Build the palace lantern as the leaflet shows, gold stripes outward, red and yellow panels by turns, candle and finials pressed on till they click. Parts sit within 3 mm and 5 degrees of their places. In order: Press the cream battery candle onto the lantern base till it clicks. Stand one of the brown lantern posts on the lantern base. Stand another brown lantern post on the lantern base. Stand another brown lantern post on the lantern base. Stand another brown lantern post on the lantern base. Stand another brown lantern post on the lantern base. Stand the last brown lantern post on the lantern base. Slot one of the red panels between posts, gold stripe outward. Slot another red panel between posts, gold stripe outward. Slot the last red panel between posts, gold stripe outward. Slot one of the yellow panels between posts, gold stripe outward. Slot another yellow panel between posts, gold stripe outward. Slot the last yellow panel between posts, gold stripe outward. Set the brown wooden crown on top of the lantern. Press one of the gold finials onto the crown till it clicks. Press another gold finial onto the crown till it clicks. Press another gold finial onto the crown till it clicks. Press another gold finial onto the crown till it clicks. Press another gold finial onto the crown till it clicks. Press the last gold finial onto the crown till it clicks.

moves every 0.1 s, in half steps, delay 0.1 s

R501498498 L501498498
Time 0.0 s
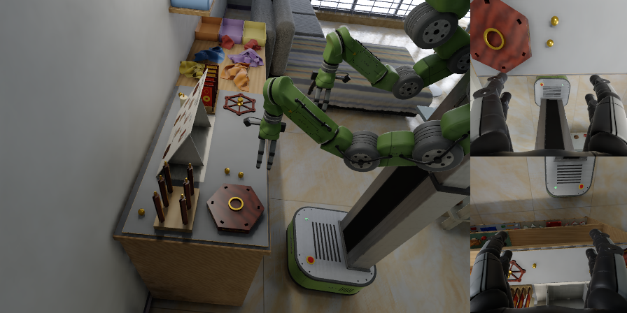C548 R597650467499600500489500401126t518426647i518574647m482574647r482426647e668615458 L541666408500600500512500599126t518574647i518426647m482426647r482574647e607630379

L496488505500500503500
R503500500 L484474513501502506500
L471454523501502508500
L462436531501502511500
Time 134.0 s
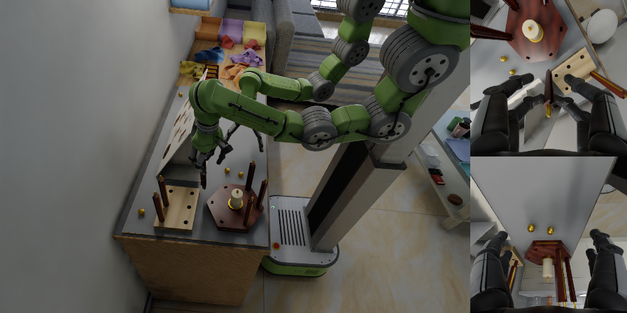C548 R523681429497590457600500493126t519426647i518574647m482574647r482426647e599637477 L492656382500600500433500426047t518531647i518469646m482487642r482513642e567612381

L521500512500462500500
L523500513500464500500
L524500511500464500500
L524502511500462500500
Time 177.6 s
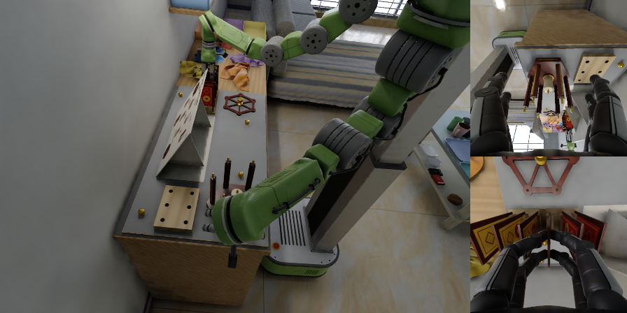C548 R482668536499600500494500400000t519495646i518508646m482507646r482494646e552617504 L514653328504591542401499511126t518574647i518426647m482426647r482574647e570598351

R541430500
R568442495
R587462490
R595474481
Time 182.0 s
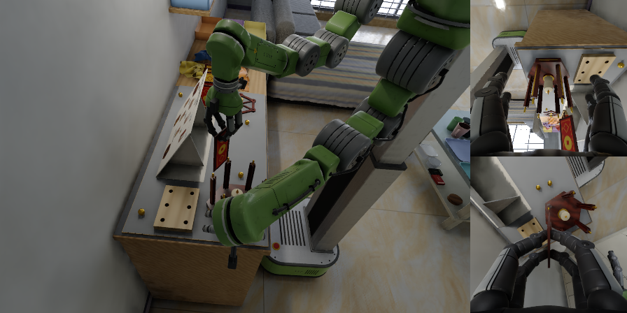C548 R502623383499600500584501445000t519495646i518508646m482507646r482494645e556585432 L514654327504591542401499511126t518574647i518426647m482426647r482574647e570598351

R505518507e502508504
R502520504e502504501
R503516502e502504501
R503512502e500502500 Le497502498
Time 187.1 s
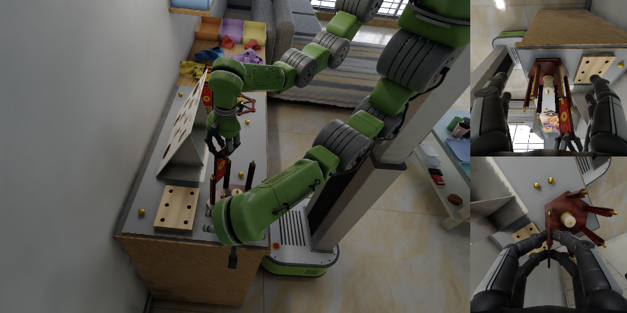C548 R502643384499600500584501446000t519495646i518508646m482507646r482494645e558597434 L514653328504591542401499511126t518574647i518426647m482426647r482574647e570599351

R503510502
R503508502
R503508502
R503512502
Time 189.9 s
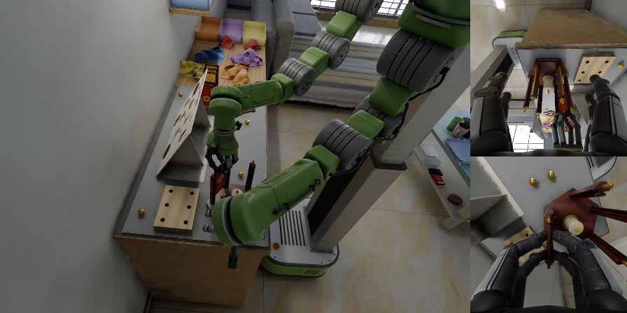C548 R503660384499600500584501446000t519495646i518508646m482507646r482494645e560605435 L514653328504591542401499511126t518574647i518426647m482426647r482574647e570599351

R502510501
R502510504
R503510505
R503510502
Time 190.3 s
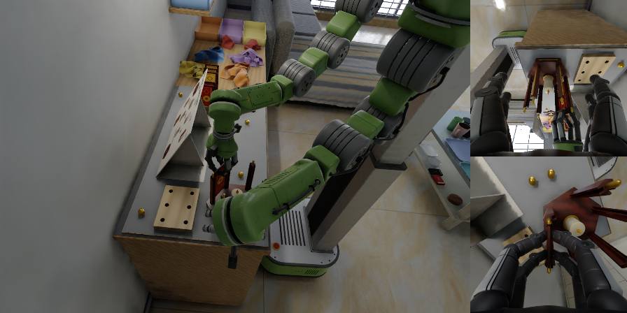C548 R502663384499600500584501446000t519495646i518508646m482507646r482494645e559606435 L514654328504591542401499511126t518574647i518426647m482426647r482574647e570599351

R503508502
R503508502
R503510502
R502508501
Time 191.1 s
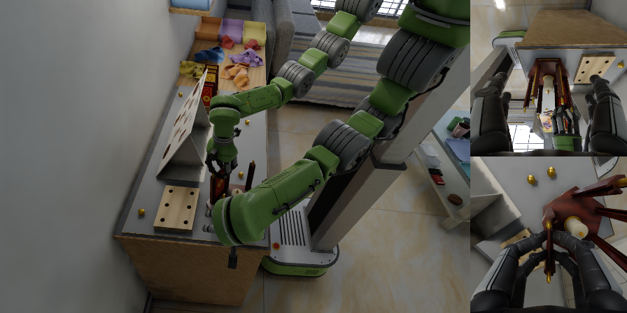C548 R502667384499600500584501446000t519495646i518508646m482507646r482494645e560607435 L514653328504591542401499511126t518574647i518426647m482426647r482574647e570599351

R502504504
R502506504
R503498502
hold
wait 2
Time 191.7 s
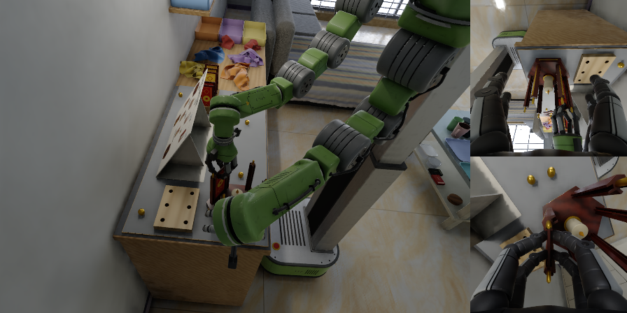C548 R502667384499600500584501446000t519495646i518508646m482507646r482494645e560607435 L514654328504591542401499511126t518574647i518426647m482426647r482574647e570599351

hold
Rt500522487i500468480m500470481r500529481
Rt500505498i500491497m500492497r500508497
Rt500499500i500501500m500501500r500499500
Rt500499500i500501500m500501500r500499500
Rt500499499i500501499m500501499r500499499
Rt500498499i500502499m500501499r500499499
Rt500494500i500505500m500505500r500495500
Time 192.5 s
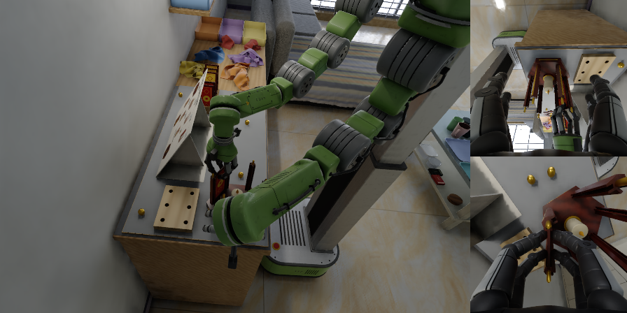C548 R502667384499600500584501446002t519492647i518510647m482509646r482491646e560607435 L514654328504591542401499511126t518574647i518426647m482426647r482574647e570599351

Rt500493500i500505500m500507501r500493501
Rt500495500i500503500m500505501r500495501
Rt500499500m500501500
hold
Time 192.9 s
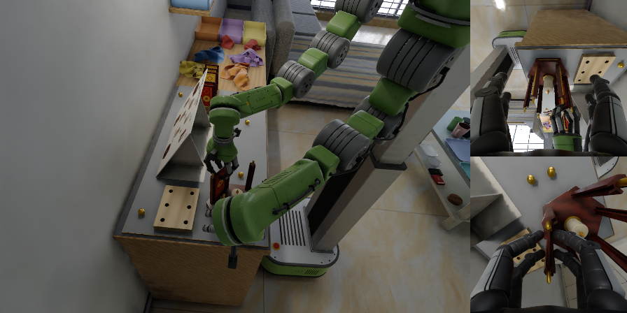C548 R502667384499600500584501446013t519485646i518515647m482515646r482485646e560607435 L514653328504591542401499511126t518574647i518426647m482426647r482574647e570599351

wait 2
R503474502
R505448504
R501424511500502500500
R500418523500506500500
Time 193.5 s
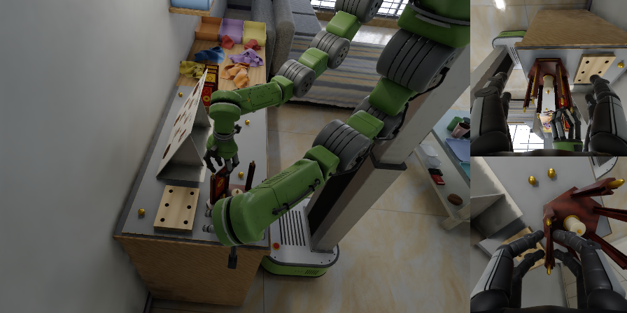C548 R503662384499600500584501446012t519486646i518514646m482514646r482485646e560606436 L514654328504591542401499511126t518574647i518426647m482426647r482574647e570599351

R503440554500514500500
R507470585501524498500
R510488603500528497500
R511494606500530497500
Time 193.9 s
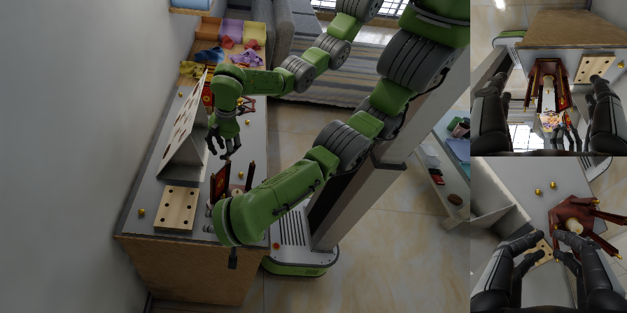C548 R503650394499600500578501438012t519486646i518514646m482514646r482485646e561606442 L514654328504591542401499511126t518574647i518426647m482426647r482574647e570599351

R511496608501530498500
R511496608501528498500
R509500607501526498500
R508502609501524498500
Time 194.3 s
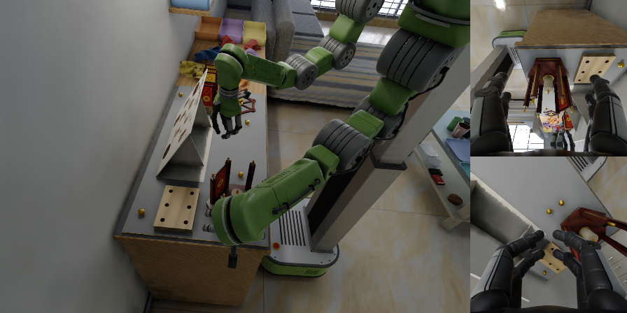C548 R505648416499600498563499423012t519486646i518514646m482514646r482485646e568611455 L514653328504591542401499511126t518574647i518426647m482426647r482574647e570599351

R508504609503522500500
R508506606503522500500
R506508605502522497500
R505510606501522498500
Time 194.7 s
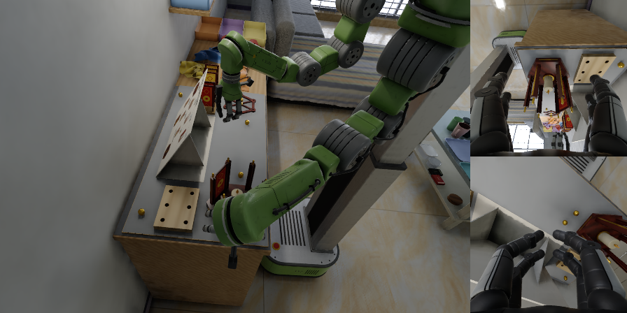C548 R506649438498600499550500413012t519486646i518514646m482514646r482485646e574613466 L514653328504591542401499511126t518574647i518426647m482426647r482574647e570599351

R502508607501522498500
R503506605501522498500
R506506605503522500500
R509506607503522500500
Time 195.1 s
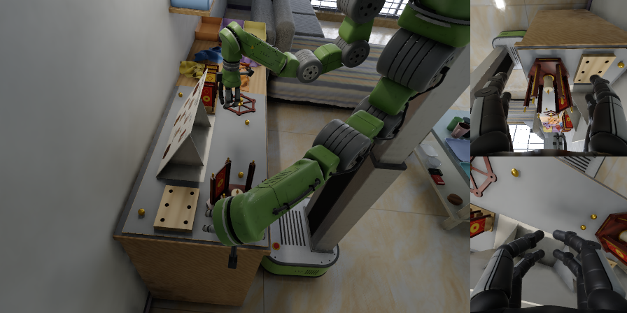C548 R507651460499600498535499406012t519486646i518514646m482514646r482485646e578615474 L514653328504591542401499511126t518574647i518426647m482426647r482574647e570599351

R509504607503522500500
R508506609501520498500
R505510609500520500500
R501512608502520501500
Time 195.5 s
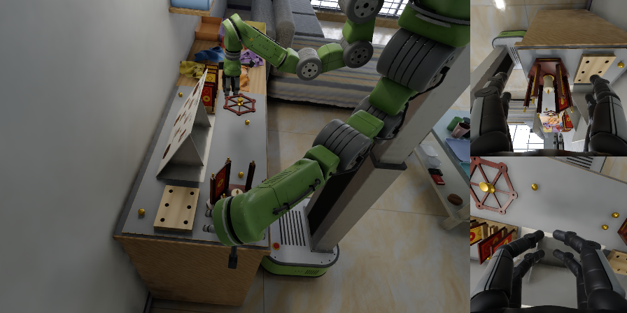C548 R508652482499600499520499402012t519486646i518514646m482514646r482485646e581615480 L514653328504591542401499511126t518574647i518426647m482426647r482574647e570599351

R498512606503520500500
R496510604503518500500
R494510607502518501500
R489512604502518501500
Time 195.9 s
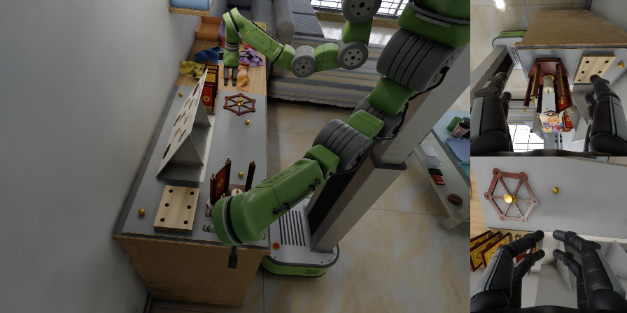C548 R508654505499600499505499400012t519486646i518514646m482514646r482485646e578617487 L514653328504591542401499511126t518574647i518426647m482426647r482574647e570599351

R466514585502516501500
R438516558502510501500
R414516531502504501500
R403516510
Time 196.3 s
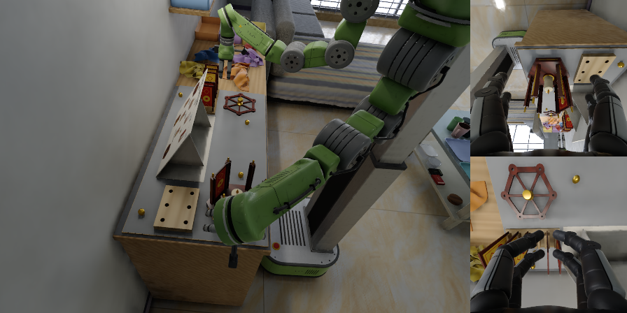C548 R500658523500600499495499400013t519486646i518514646m482514646r482485646e568616495 L514653328504591542401499511126t518574647i518426647m482426647r482574647e570599351

R415512501
R437510499
R468504498
Re494460498
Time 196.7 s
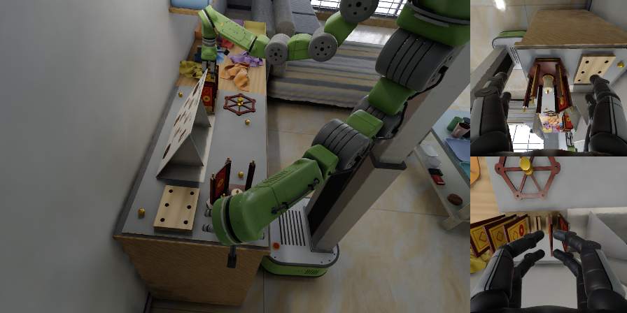C548 R483661525500600499494499400013t519486646i518514646m482514646r482485646e554612499 L513654328504591542401500511126t518574647i518426647m482426647r482574647e570599351

hold
hold
Re498460499
R500500500
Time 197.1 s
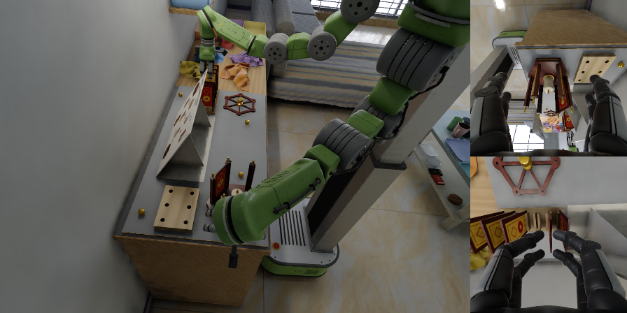C548 R482661525499600500494500400013t519486646i518514646m482514646r482485646e553611499 L514653328504591542401499511126t518574647i518426647m482426647r482574647e570599351

R498502499
hold
Re498460499
Re498460499
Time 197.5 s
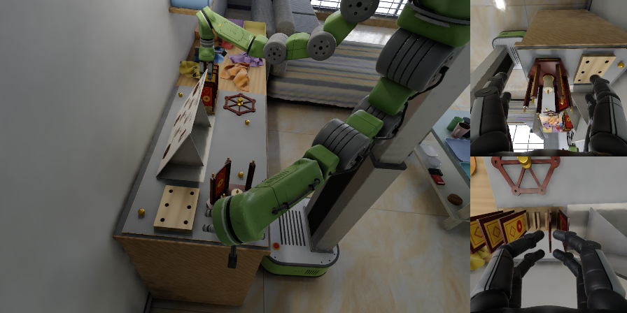C548 R481662524499600500494500400013t519486646i518514646m482514646r482485646e553612499 L513653328504591542401499511126t518574647i518426647m482426647r482574647e570599351

Re498460499
hold
R502504501
R504510501
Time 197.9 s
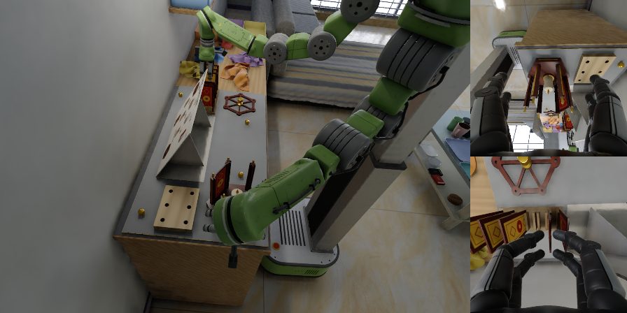C548 R481662524499600500494500400013t519486646i518514646m482514646r482485646e553612499 L514653328504591542401499511126t518574647i518426647m482426647r482574647e570599351

R509516502
R509522502
R507524501
R504522501
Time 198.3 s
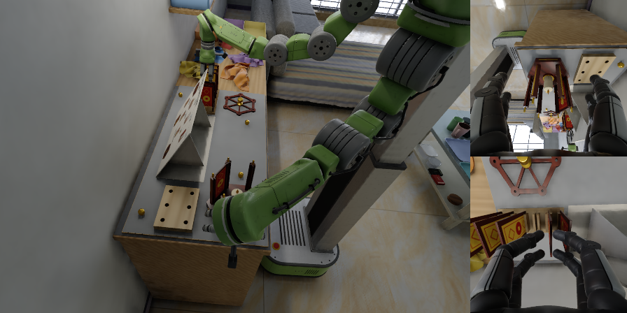C548 R482665525499600500494500400013t519486646i518514646m482514646r482485646e554613498 L514653328504591542401499511126t518574647i518426647m482426647r482574647e570599351

R504518501
R504514501
R503508500
hold
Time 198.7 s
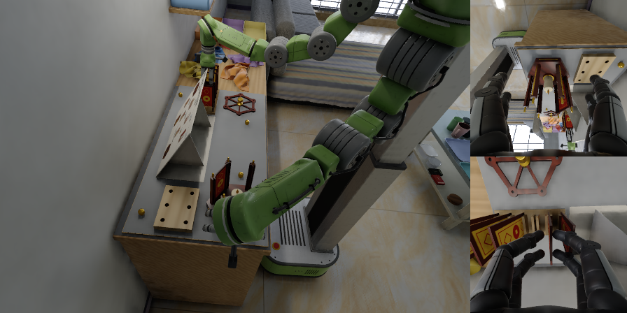C548 R482670525499600500494500400013t519486646i518514646m482514646r482485646e554615498 L514653328504591542401499511126t518574647i518426647m482426647r482574647e570599351

hold
hold
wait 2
R504496501
hold
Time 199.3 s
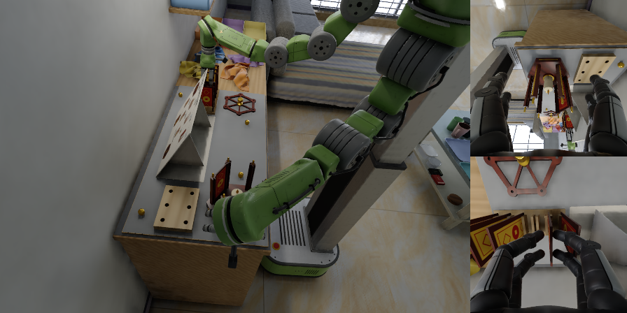C548 R482670524499600500494500400013t519486646i518514646m482514646r482485646e554615498 L514653328504591542401499511126t518574647i518426647m482426647r482574647e570599351

hold
hold
Rt500504500i500495500m500496500r500505500
hold
Rt500505500m500496500
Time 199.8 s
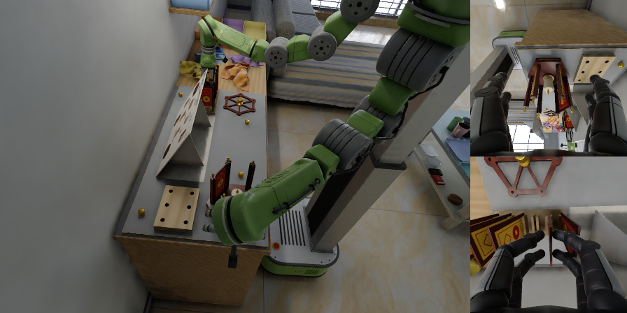C548 R482670525499600500494500400009t519488646i518513647m482513646r482487647e555615498 L514653328504591542401499511126t518574647i518426647m482426647r482574647e570599351

Rt500505500i500495500m500496500r500505500
Rt500504500i500495500m500496500r500505500
Rt500499500i500499500m500496500r500505500
Rt500506497i500491496m500492497r500508496
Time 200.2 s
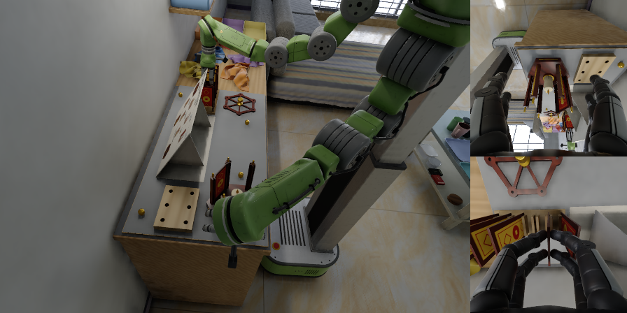C548 R482670525499600500494500400001t519492647i518509647m482509647r482492647e555615498 L514653328504591542401499511126t518574647i518426647m482426647r482574647e570599351

Rt500519490i500473485m500475486r500525485
Rt500530481i500460470m500461471r500539470
Rt500532478i500457465m500458466r500542466
Rt500530479i500458466r500541468
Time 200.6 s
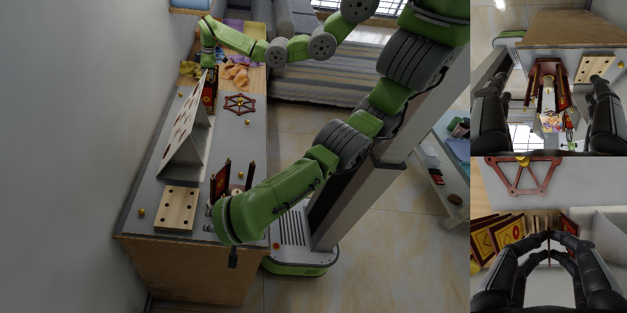C548 R482670525499600500494500400000t519494646i518507646m482507646r482494645e555615498 L514653328504591542401499511126t518574647i518426647m482426647r482574647e570599351

R502486501m500459468
R502468501
R511448499
R532434495
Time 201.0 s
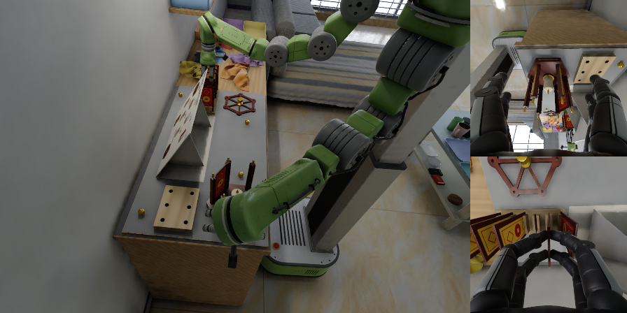C548 R482666525499600500494500400000t519494645i518507646m482507645r482494645e554614498 L514653328504591542401499511126t518574647i518426647m482426647r482574647e570599351

R556434494
R580452489
R592470484
R594476478500496497500
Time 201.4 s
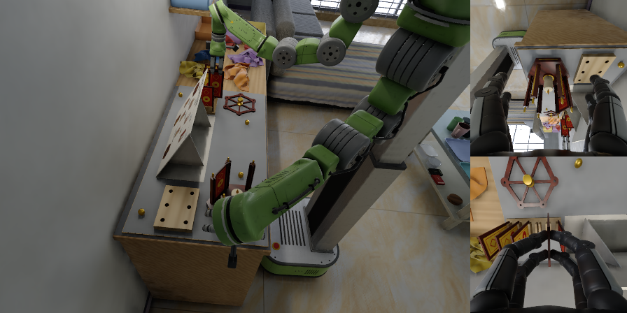C548 R495654523498600500494500400000t519494645i518507646m482507645r482494645e563614496 L514653328504591542401500511126t518574647i518426647m482426647r482574647e570599351

R574482459498486496500
R539492429498476496500
R511498409500470497500
R502498402500468497500
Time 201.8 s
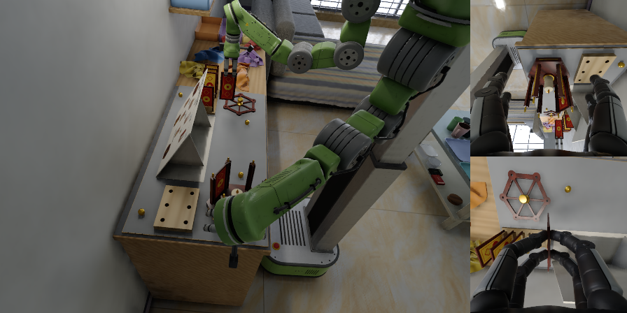C548 R508651511498600500506500400000t519494645i518507646m482507645r482494645e576615490 L514653328504591542401499511126t518574647i518426647m482426647r482574647e570599351

R503496403500468497500
R509494402498468499500
R510492403498468499500
R509490405498468499500
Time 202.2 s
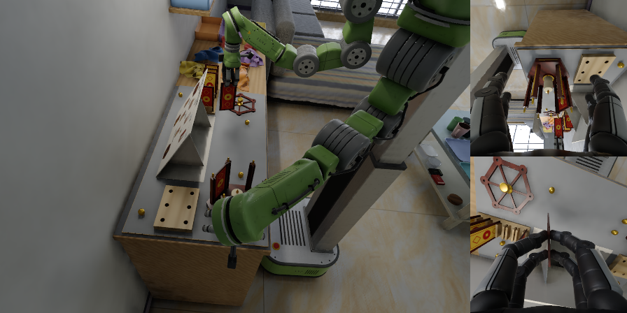C548 R508650490499600500530501404000t519494645i518507646m482507645r482494645e579614483 L513654328504591542401500511126t518574647i518426647m482426647r482574647e570599351

R507490408498466499500
R502490414497466500500
R498486422497468500500
R494482427498468499500
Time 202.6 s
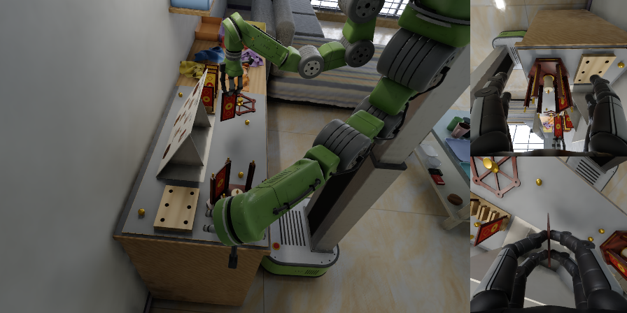C548 R508648471500600500552500415000t519494645i518507646m482507645r482494645e580612477 L514653328504591542401499511126t518574647i518426647m482426647r482574647e570599351

R492478430498466499500
R491480431497466500500
R492480433499466502500
R497480433499466502500
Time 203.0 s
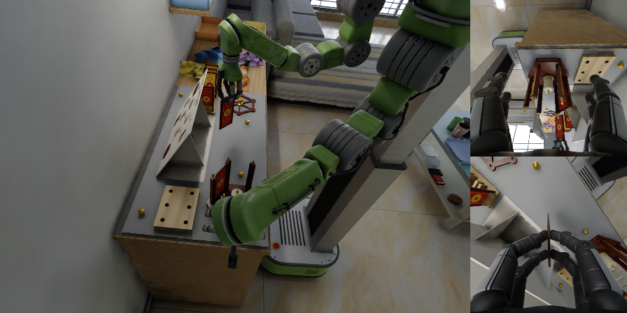C548 R506644455500600500572500430000t519494645i518507646m482507645r482494645e577608472 L514653328504591542401499511126t518574647i518426647m482426647r482574647e570599351

R498478432499466502500
R499478430497468500500
R499476430497468500500
R502476433500466500500
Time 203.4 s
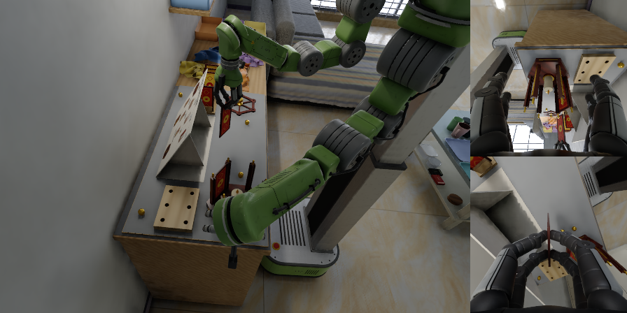C548 R505640440500600500587500450000t519494645i518507646m482507645r482494645e573604467 L514653328504591542401499511126t518574647i518426647m482426647r482574647e570599351

R504472437500466500500
R503462441497466500500
R502454446497466500500
R504450450499466502500
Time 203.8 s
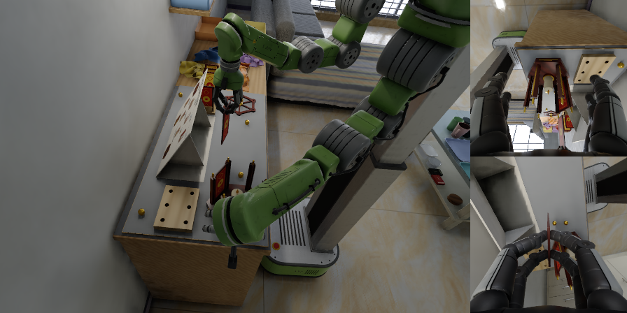C548 R505633426501600500596499474000t519494645i518507646m482507645r482494645e569598460 L514654328504591542401499511126t518574647i518426647m482426647r482574647e570599351

R504452450499468502500
R504454447497468500500
R510458446498466499500
R522462446500466500500
